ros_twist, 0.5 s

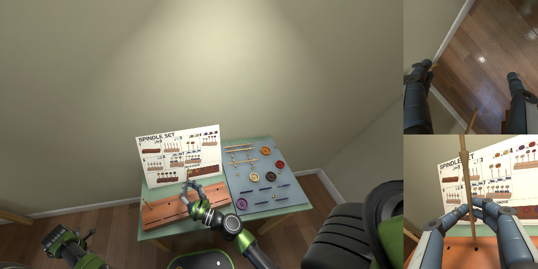R 410 4 985, 94 32 -14, 29 -94 -19, 3, tips 0 -10 145, 12 9 146, -12 10 146. L 322 558 681, 30 29 -91, -71 -57 -42, 126, tips 0 75 145, 12 -74 147, -12 -74 147. Base. Head -9 49. Camera 108 -11 1657, 65 -10 -75, -15 -99 0

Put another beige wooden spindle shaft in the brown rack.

right_twist: {linear: {x: -0.044, y: 0.144, z: -0.012}, angular: {x: -0.18, y: -0.31, z: 0.32}}
right_gripper: {position: 0.000}
right_thumb: {thumb_x: 0.000, thumb_y: 0.000, thumb_z: 0.000}
right_index: {index_x: 0.000, index_y: 0.000, index_z: 0.000}
right_middle: {middle_x: 0.000, middle_y: 0.000, middle_z: 0.000}
left_twist: {linear: {x: 0.000, y: 0.000, z: 0.000}, angular: {x: 0.00, y: 0.00, z: 0.00}}
left_gripper: {position: 0.126}
left_thumb: {thumb_x: 0.000, thumb_y: 0.000, thumb_z: 0.000}
left_index: {index_x: 0.000, index_y: 0.000, index_z: 0.000}
left_middle: {middle_x: 0.000, middle_y: 0.000, middle_z: 0.000}
cmd_vel: {linear: {x: 0.000, y: 0.000}, angular: {z: 0.000}}
head: {pan: 0.00, tilt: 0.00}
